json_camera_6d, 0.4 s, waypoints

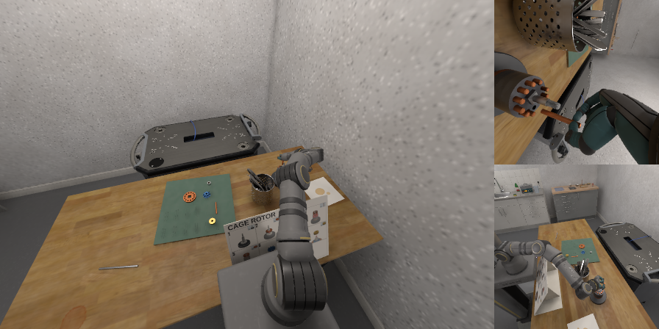R 207 -44 949, -2 -9 100, -100 4 -1, 0, tips 15 31 91, 16 47 92, 5 37 53. Base. Camera 817, 0 -71 -71
{"arm": {"position": [0.207, -0.044, 0.949], "rotation": [0.037, 0.995, 0.090, -0.999, 0.039, -0.013], "gripper": 0.000, "thumb": [0.015, 0.031, 0.091], "index": [0.016, 0.047, 0.092], "middle": [0.005, 0.037, 0.053]}, "base": [0.000, 0.000, 0.000]}

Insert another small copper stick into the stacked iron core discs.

{"arm": {"position": [0.205, -0.040, 0.955], "rotation": [0.036, 0.995, 0.089, -0.999, 0.037, -0.016], "gripper": 0.000, "thumb": [0.016, 0.037, 0.088], "index": [0.017, 0.041, 0.089], "middle": [0.005, 0.037, 0.053]}, "base": [0.000, 0.000, 0.000]}
